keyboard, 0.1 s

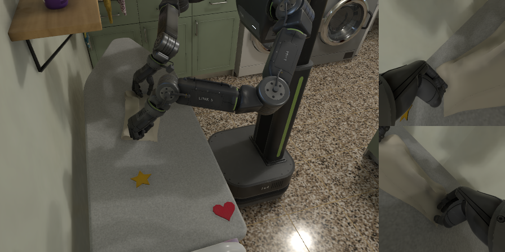R -171 671 890, 0 100 0, -96 0 -27, 15, tips 12 26 104, 18 52 105, 4 53 105, -11 53 102, -23 54 92. L -158 672 666, 0 100 0, 96 0 27, 0, tips 17 -37 67, 15 -40 104, 5 -37 63, -9 -34 56, -19 -32 51. Camera 1563, 0 69 73, 100 1 0

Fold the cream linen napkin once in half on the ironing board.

R> r2 L> r2
